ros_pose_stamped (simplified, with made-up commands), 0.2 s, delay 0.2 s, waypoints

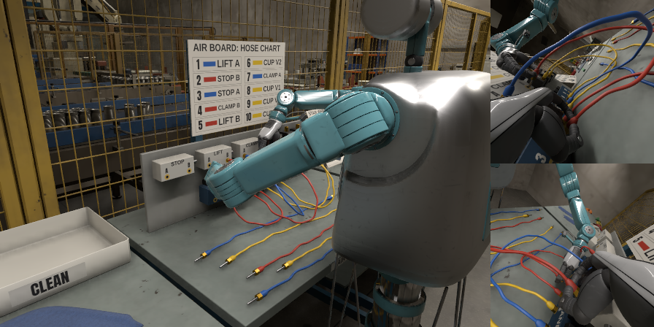R 547 -91 177, 2 0 -100, 2 100 0, 1, tips 22 35 106, 19 58 107, 6 45 62. L 554 -4 51, 23 -40 -89, -2 91 -42, 1, tips 18 -36 106, 19 -58 108, 6 -45 63. Base. Camera -262 826 541, 68 -67 -30, -70 -71 0
right_pose: {position: {x: 0.5468, y: -0.0911, z: 0.1774}, orientation: {x: 0.009, y: 1.000, z: -0.001, w: 0.008}}
right_gripper: {position: 0.0009}
right_thumb: {thumb_x: 0.0222, thumb_y: 0.0353, thumb_z: 0.1060}
right_index: {index_x: 0.0192, index_y: 0.0575, index_z: 0.1069}
right_middle: {middle_x: 0.0062, middle_y: 0.0450, middle_z: 0.0624}
left_pose: {position: {x: 0.5537, y: -0.0039, z: 0.0507}, orientation: {x: -0.037, y: 0.970, z: -0.212, w: 0.112}}
left_gripper: {position: 0.0011}
left_thumb: {thumb_x: 0.0176, thumb_y: -0.0355, thumb_z: 0.1056}
left_index: {index_x: 0.0195, index_y: -0.0582, index_z: 0.1079}
left_middle: {middle_x: 0.0064, middle_y: -0.0451, middle_z: 0.0631}
base: {forward: 0.0000, left: 0.0000, turn_left: 0.000}

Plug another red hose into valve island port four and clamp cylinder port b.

right_pose: {position: {x: 0.5425, y: -0.0925, z: 0.1774}, orientation: {x: -0.003, y: 1.000, z: -0.001, w: 0.009}}
right_gripper: {position: 0.0006}
right_thumb: {thumb_x: 0.0220, thumb_y: 0.0523, thumb_z: 0.0966}
right_index: {index_x: 0.0218, index_y: 0.0415, index_z: 0.0972}
right_middle: {middle_x: 0.0062, middle_y: 0.0450, middle_z: 0.0628}
left_pose: {position: {x: 0.5566, y: -0.0039, z: 0.0507}, orientation: {x: -0.037, y: 0.971, z: -0.211, w: 0.111}}
left_gripper: {position: 0.0003}
left_thumb: {thumb_x: 0.0201, thumb_y: -0.0533, thumb_z: 0.0948}
left_index: {index_x: 0.0218, index_y: -0.0410, index_z: 0.0968}
left_middle: {middle_x: 0.0064, middle_y: -0.0451, middle_z: 0.0640}
base: {forward: -0.0001, left: -0.0003, turn_left: 0.000}
